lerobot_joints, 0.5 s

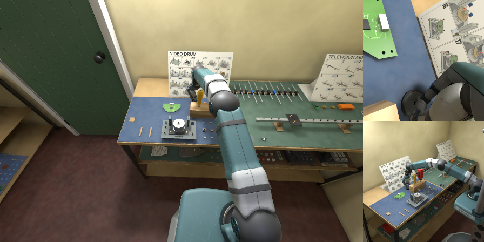R joints -19 66 46 55 -21, 707 220 34, -28 -32 -90, 72 55 -42, 0, tips 15 36 125, 16 58 126, 6 44 74. Torso joints 571. Base. Head 10 53. Camera 13 186 729, 59 11 -80, 18 -98 0
{"j1.pos": -18.6, "j2.pos": 66.2, "j3.pos": 46.2, "j4.pos": 54.8, "j5.pos": -21.1, "grip.pos": 0, "thumb_x.pos": 15.3, "thumb_y.pos": 36.3, "thumb_z.pos": 124.7, "index_x.pos": 15.8, "index_y.pos": 57.5, "index_z.pos": 125.7, "middle_x.pos": 6.4, "middle_y.pos": 43.8, "middle_z.pos": 74.4, "t1.pos": 571.4, "forward.pos": 0.0, "left.pos": 0.0, "turn_left.pos": 0.0, "pan.pos": 10.1, "tilt.pos": 52.9}

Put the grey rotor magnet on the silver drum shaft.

{"j1.pos": -18.7, "j2.pos": 67.1, "j3.pos": 46.3, "j4.pos": 53.7, "j5.pos": -21.0, "grip.pos": 0, "thumb_x.pos": 15.2, "thumb_y.pos": 36.3, "thumb_z.pos": 124.8, "index_x.pos": 15.7, "index_y.pos": 57.5, "index_z.pos": 125.7, "middle_x.pos": 6.4, "middle_y.pos": 43.8, "middle_z.pos": 74.5, "t1.pos": 571.4, "forward.pos": 0.0, "left.pos": 0.0, "turn_left.pos": 0.0, "pan.pos": 10.0, "tilt.pos": 52.9}
